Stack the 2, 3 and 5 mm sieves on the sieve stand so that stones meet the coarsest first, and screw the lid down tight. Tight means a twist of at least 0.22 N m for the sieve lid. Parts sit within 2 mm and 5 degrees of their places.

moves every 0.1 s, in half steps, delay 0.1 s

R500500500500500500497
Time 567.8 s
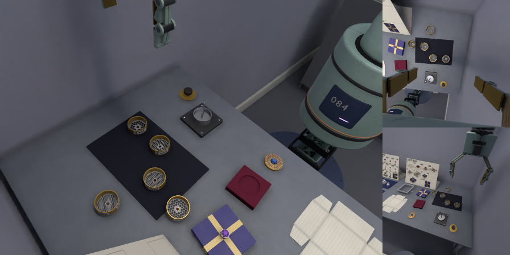C552 R479577382498600499433500574176e573424397

R500504496
R497510488500500500488
R494522474
R489534458500500500487
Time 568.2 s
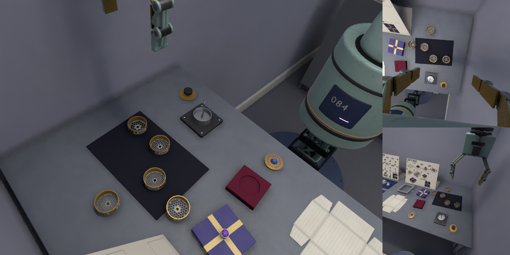C552 R478578381498600499433500575164e573425396

R484546442
R481554432500500500483
R480560423
R481564421498500501482
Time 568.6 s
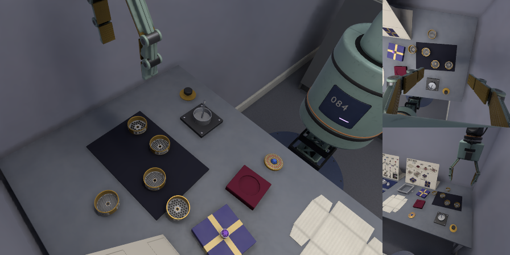C552 R475588368499600500433500575139e566430389

R482568418
R481566416498500504482
R480566414
R479566413498500504482
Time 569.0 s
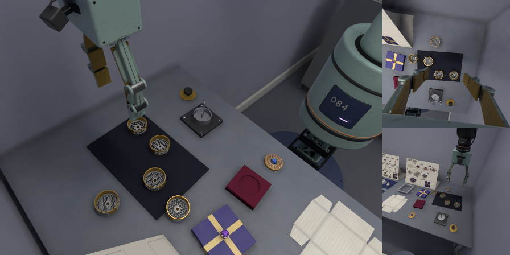C552 R471602351499600500434500575112e556440378

R478568415
R477566418497500502483
R480566419
R480568419497498502494
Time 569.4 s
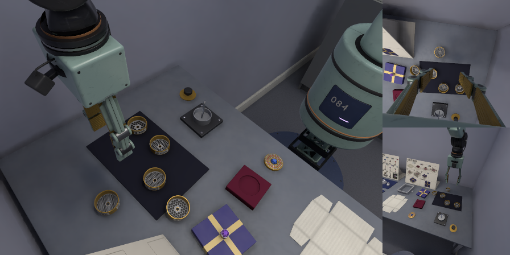C552 R467616334499600500434499575086e548452366

R482570422
R482574430
R487576447
R492572470
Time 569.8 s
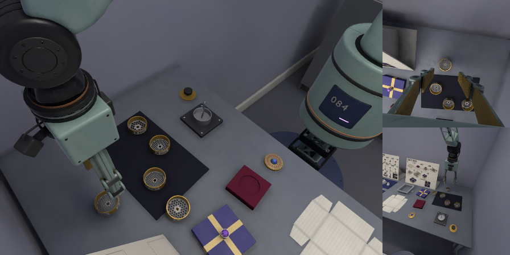C552 R463631318500600500433500574084e541465355

R496556489
R496538498
R499520503
hold
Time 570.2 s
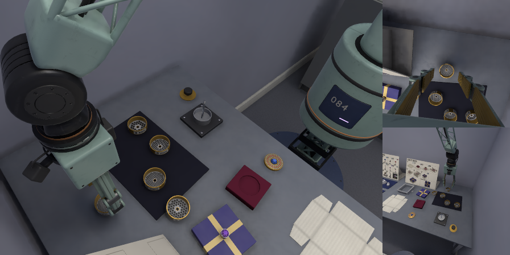C552 R462642316499600500433500574084e536474351

hold
hold
hold
R499508498500500500497
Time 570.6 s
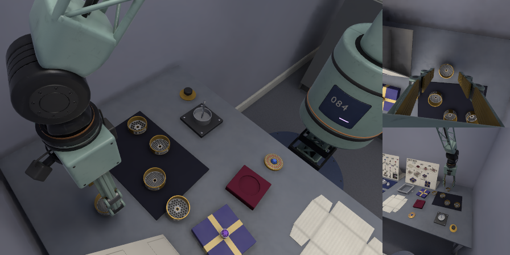C552 R462642316499600499433500574084e536473351

R499516498500500500492
R498526497
R499530498500500500495
R499532498
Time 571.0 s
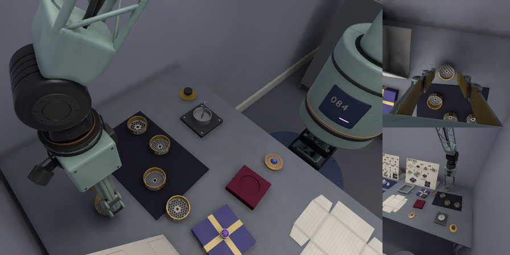C552 R462646315499600499433500574073e535476350

R500532500
R500528500
R498520501
R498510501
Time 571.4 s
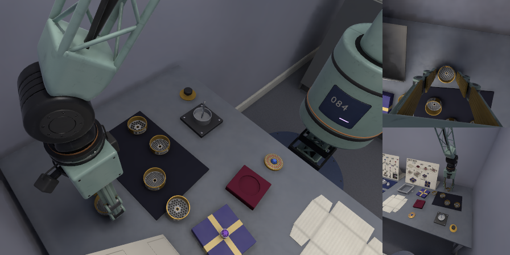C552 R462652315499600499433500574071e533480349

hold
hold
R499500498501500502481
hold
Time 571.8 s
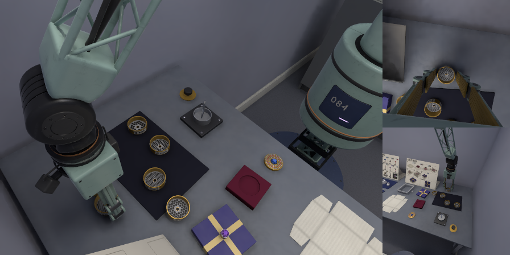C552 R462653315498600499433500574071e532481349

hold
R501500502
hold
hold
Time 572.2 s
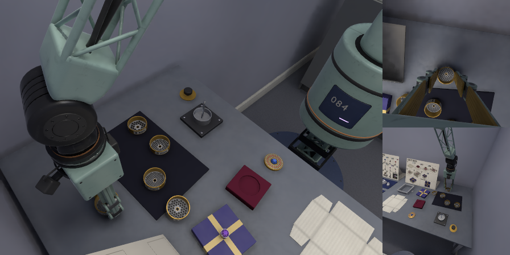C552 R462653315498600499433499574057e533481349

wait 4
R500490500
R499480498
R499460498
R500444500
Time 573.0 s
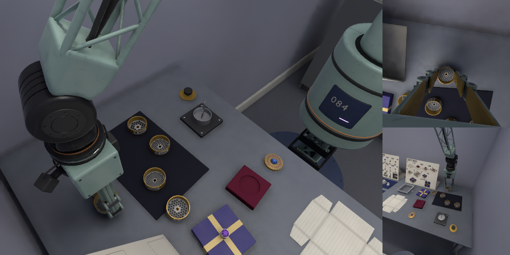C552 R462650315498600499433499574057e533479349

R509428511
R520426526499500498500
R537438543
R552452557
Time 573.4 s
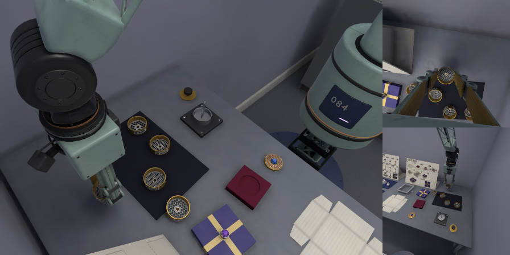C552 R464636319497600498433499574057e539469352

R563470567
R565476571
R563480572
R565482571
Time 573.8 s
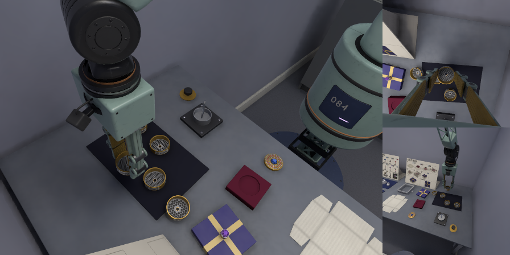C552 R477630332496600497433499574057e546455361

R564482574
R565484575502502496492
R565486575
R566492577
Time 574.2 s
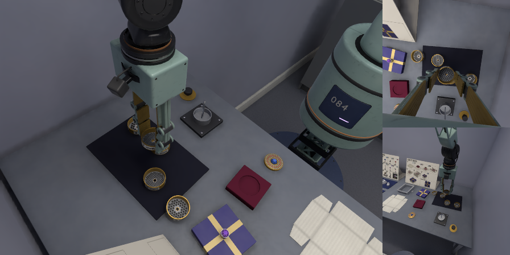C552 R493626350497600497434500575057e555443372

R567496574
R565502575
R563502572
R559504568
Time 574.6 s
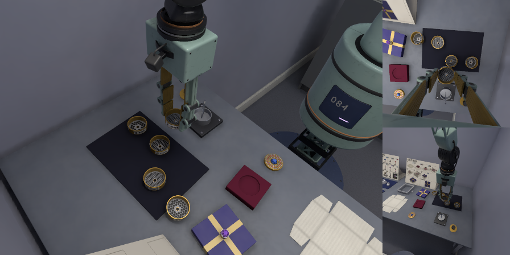C552 R505625363497600497434500575057e558438379

R551502558
R543500549
R529500534
R520498523
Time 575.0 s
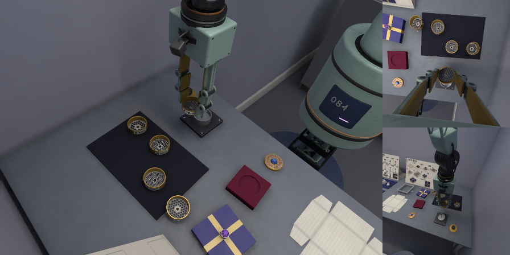C552 R515626376497600498434500575057e562434387

R509498511
hold
hold
hold
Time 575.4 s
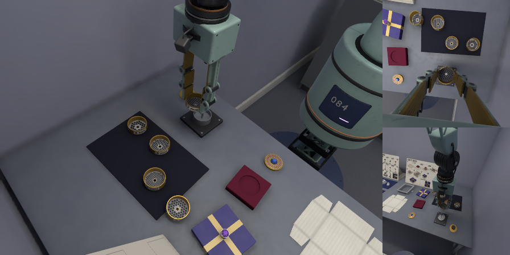C552 R516626377498600499434500575057e562433387

R507500508
R514502515
R520502523
R522502526
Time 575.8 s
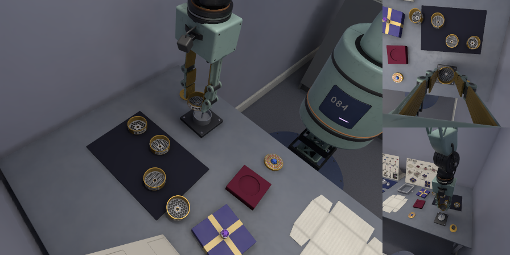C552 R518626379498600498434500575057e562433388

R524504530
R523506528502500499500
R518512519
R511516510
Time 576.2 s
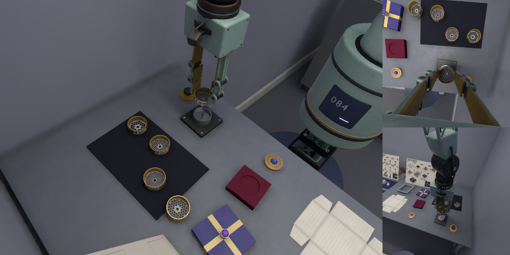C552 R523627385498600498434500575057e563432392

R502512503
R500504500
hold
hold
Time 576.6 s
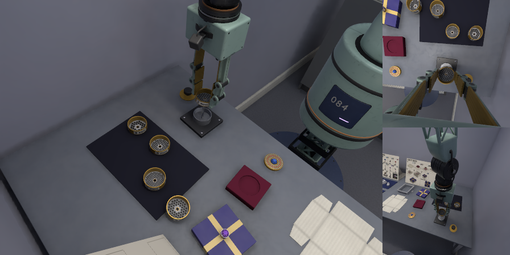C552 R524629386498600499434500575057e561433392

hold
R497502499
R497504499
R499504498
R500504500
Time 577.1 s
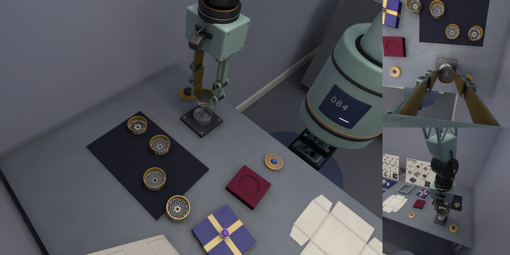C552 R524629385498600499434500575057e560434392

R500506500
R499508498
R499508498
R500508500
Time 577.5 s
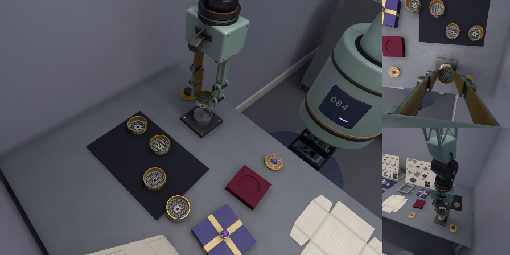C552 R524631385498600499434500575057e559435391

R498510501
R500512500
R500512500
R500512500
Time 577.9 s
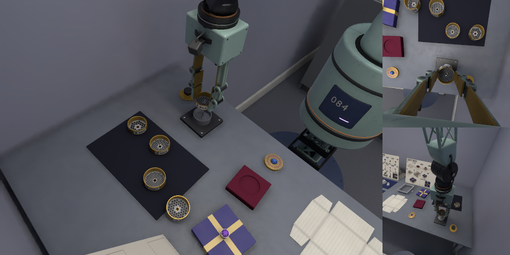C552 R524633385498600499434500575057e557437391

R500510500
R500510500
R500510500
R500512500
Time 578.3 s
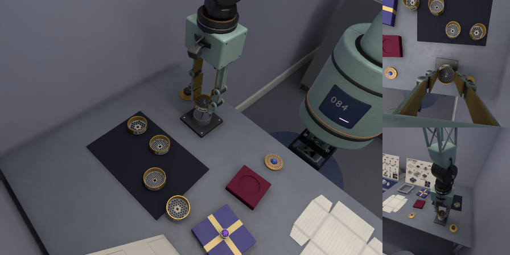C552 R524635385498600499434500575057e556438391

R500512500
R500512500
R500512500
R500512500
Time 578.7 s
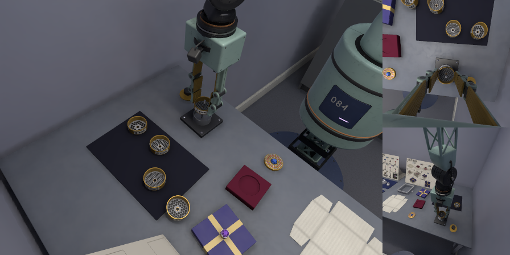C552 R524638385498600499434500575057e553440390

R500512500
R500510500
R500510500
R500510500
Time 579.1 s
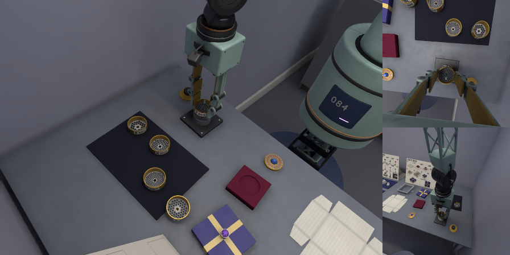C552 R524640385498600499434500575057e551442390

R500512500
R500512500
R500510500
R500508500
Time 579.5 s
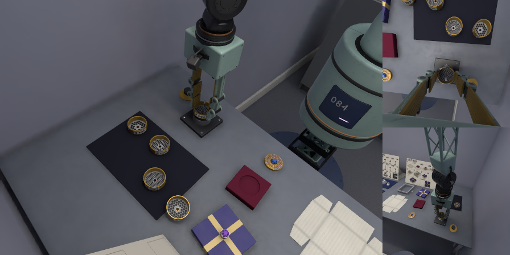C552 R524643385498600499434500575057e549444389

hold
R499504498
R499504498
R500504500
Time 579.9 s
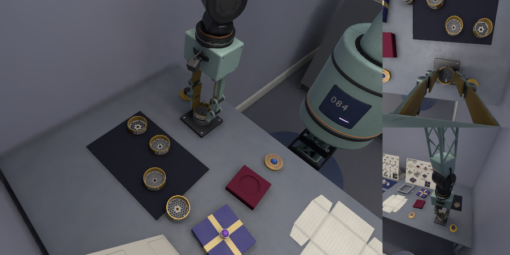C552 R524644385499600499434500575057e548445389

R500504500
R500504500
R500504500
R498504501
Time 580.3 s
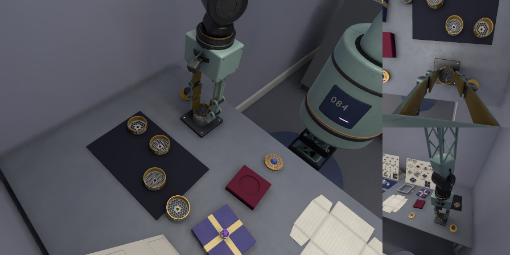C552 R524645385498600499434499575057e547445389

hold
R498504501
R500500500
hold
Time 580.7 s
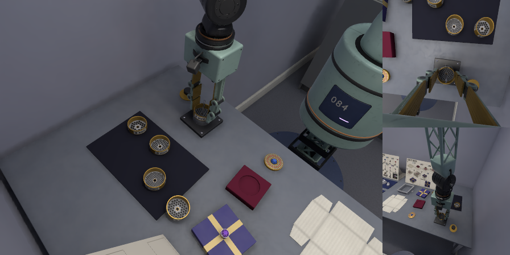C552 R524645385499600499433500575057e547446389

hold
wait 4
R500502500
hold
R500504500
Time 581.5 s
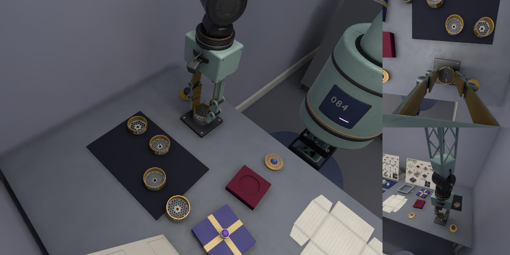C552 R524645385498600499434500575057e547446389

hold
hold
hold
hold
hold
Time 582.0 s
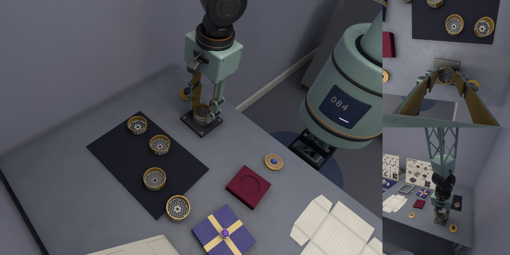C552 R524645385498600499434500575057e547446389

R500504500
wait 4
R500500500
hold
hold
hold
R500500500500500500521
hold
hold
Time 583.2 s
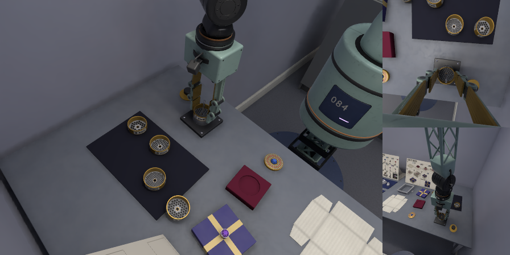C552 R524645385498600499434500575062e547446389

hold
hold
hold
R500492500
R500478500
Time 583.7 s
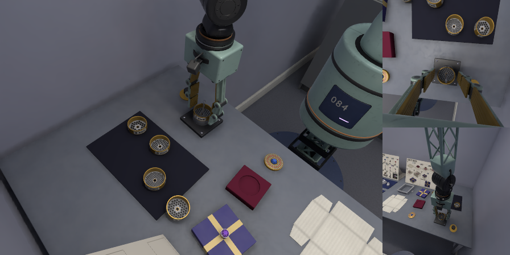C552 R524645385498600499434500575078e547446389

R499456498
R494444490
R479452464
R462474439
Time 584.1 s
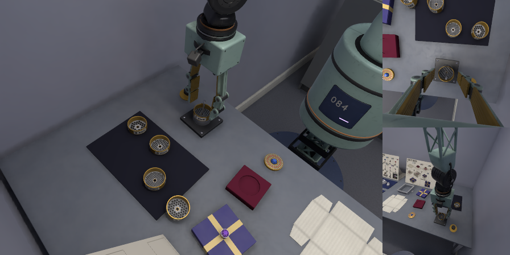C552 R523636384498600499434499575078e555438389

R450494423
R448502419
R446504416
R446504416
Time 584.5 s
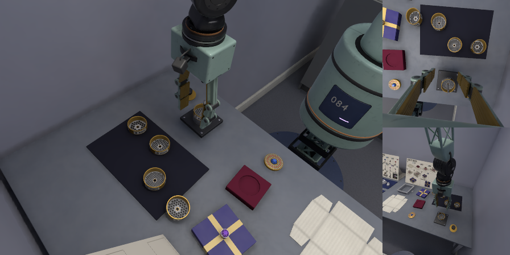C552 R514634371499600500434499575078e555440381

R447504415
R450506416
R450504416
R449506418
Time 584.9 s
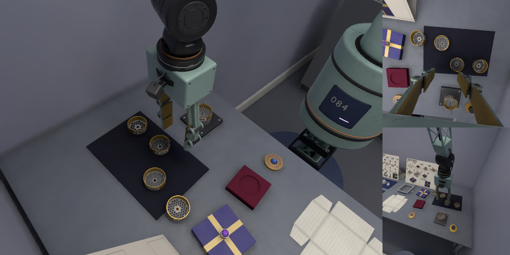C552 R503635353499600501434499575078e552446370

R448506419
R453512424
R464530442
R479548464
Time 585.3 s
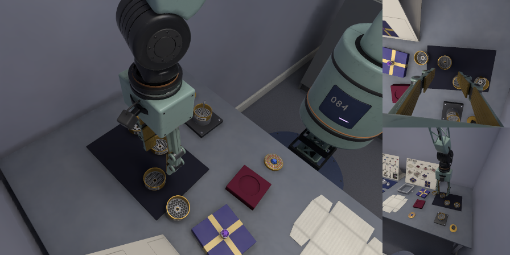C552 R493636336499600500434499575078e549453361

R491546484
R498532497
R499514503
hold
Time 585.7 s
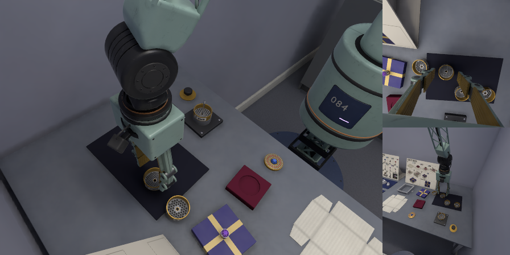C552 R490645332499600500434499575078e544460356

R500502500
hold
R500502500500500500497
R499506498
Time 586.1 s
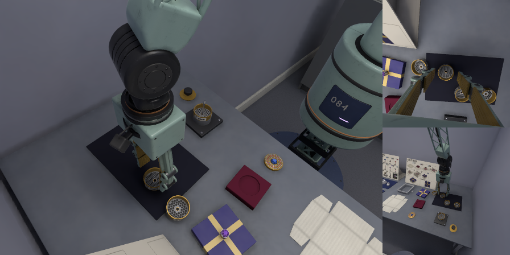C552 R490645332498600499433500575078e544460356

R498514497500500500492
R498522497
R499524498
R499522498
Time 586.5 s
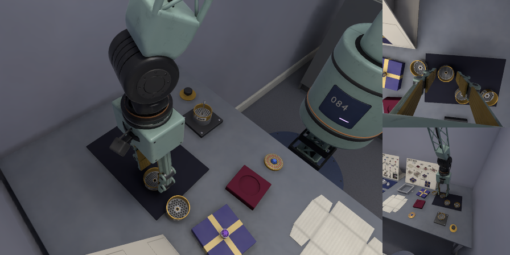C552 R490649331499600499433500575070e542463355

R502518499
R502510499
R500504500
hold
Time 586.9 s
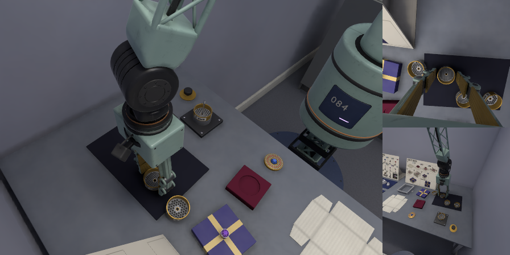C552 R490652331499600499433500575070e541465355

R500500500500500500480
hold
hold
hold
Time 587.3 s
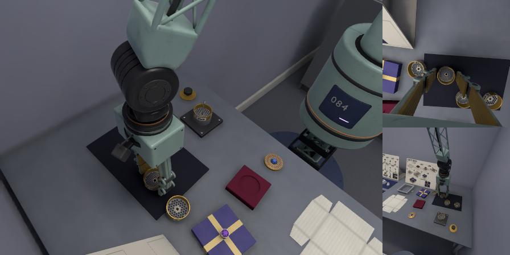C552 R490652331498600499433500575064e541465354

hold
hold
R500500500500500500492
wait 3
R500492500
R500482500
R498464501
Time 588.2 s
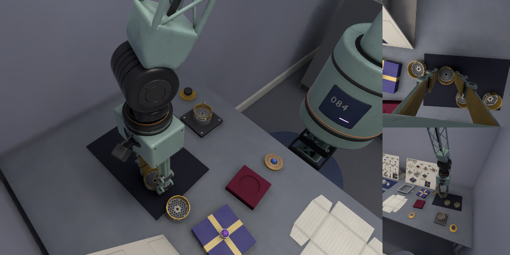C552 R490651331498600499433500575057e542464355

R499450503
R508438518
R521438536
R532450553
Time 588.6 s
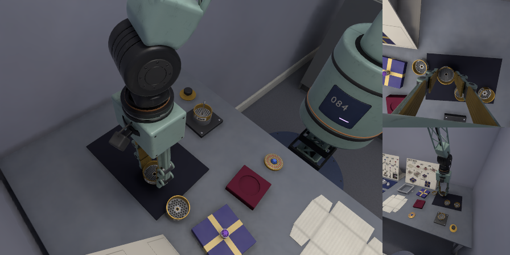C552 R490642332498600499433499575057e546457358

R539464565
R542472571
R543470570
R544470571
